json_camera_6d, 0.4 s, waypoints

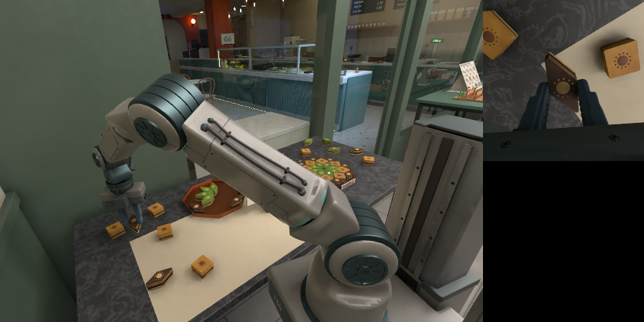R -336 184 728, 6 89 44, 99 -12 11, 30. Base. Camera 1415, -6 -90 -44
{"arm": {"position": [-0.336, 0.184, 0.728], "rotation": [-0.151, -0.432, 0.889, 0.987, -0.116, 0.111], "gripper": 0.030}, "base": [0.000, 0.000, 0.000]}

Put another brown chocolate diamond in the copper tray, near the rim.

{"arm": {"position": [-0.249, 0.115, 0.849], "rotation": [0.085, -0.445, 0.892, 0.995, -0.013, -0.101], "gripper": 0.026}, "base": [0.000, 0.000, 0.000]}
